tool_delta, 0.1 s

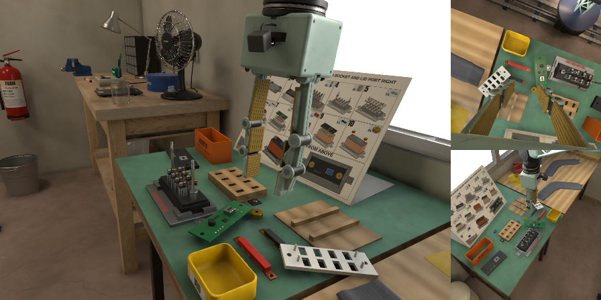R 76 203 460, -8 100 -2, -64 -4 77, 64. Camera 325, 1 34 94, 100 -2 0

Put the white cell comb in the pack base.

R495472503500500517500
